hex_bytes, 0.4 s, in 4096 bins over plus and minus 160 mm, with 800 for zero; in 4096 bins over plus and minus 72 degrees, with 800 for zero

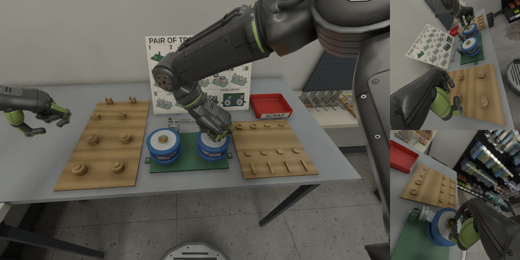R 57 377 314, 1 100 2, 95 0 -30, 2, tips 18 34 106, 19 58 107, 6 45 63, -10 43 56, -22 42 51. L -366 322 288, 0 100 1, -83 1 -56, 13, tips 18 -27 106, 17 -67 107, 6 -44 75, -10 -40 66, -22 -39 59. Base. Head 0 48. Camera 488, 0 74 67, 100 0 0

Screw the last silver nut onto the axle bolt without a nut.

8008018018027FA80DE2D7FF78981D7FC8698158008008008008008008008008008017FA7FF800800800DCD800800800800800800800800800800800800800800800800800800800800
